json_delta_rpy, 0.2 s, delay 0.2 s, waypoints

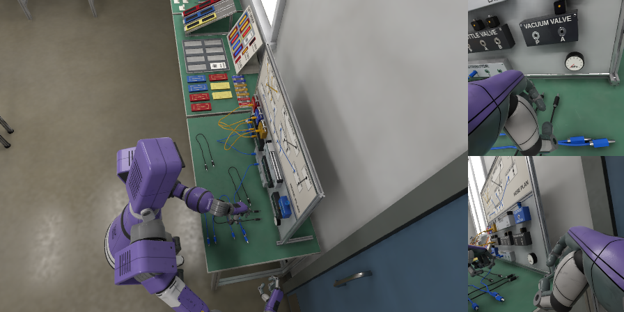R 475 -265 119, -10 86 -50, 80 37 47, 12, tips 18 28 106, 18 66 108, 6 43 74, -10 40 66. L 439 46 77, 19 -28 -94, -87 -50 -3, 11, tips 17 -28 106, 18 -65 108, 6 -43 74, -10 -40 66. Base. Camera 167 -446 1576, 17 50 -85, 98 -19 8

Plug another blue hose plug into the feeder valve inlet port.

{"right": {"position": {"x": 0.4, "y": 0.2, "z": 0.3}, "grip": 0.13, "thumb": {"thumb_x": 0.0, "thumb_y": 0.0, "thumb_z": -0.1}, "middle": {"middle_x": 0.0, "middle_y": -0.1, "middle_z": -0.6}, "ring": {"ring_x": 0.0, "ring_y": -0.1, "ring_z": -0.6}}, "left": {"position": {"x": 0.9, "y": -66.4, "z": -39.0}, "rotation": {"roll": -0.1, "pitch": 0.2, "yaw": -7.0}, "thumb": {"thumb_x": 0.0, "thumb_y": 0.6, "thumb_z": 0.0}, "index": {"index_x": -0.1, "index_y": 0.2, "index_z": -0.7}, "middle": {"middle_x": 0.0, "middle_y": 0.0, "middle_z": 0.1}, "ring": {"ring_x": 0.0, "ring_y": -0.4, "ring_z": -0.5}}, "base": {"forward": 0.2, "left": 0.6, "turn_left": 0.0}}
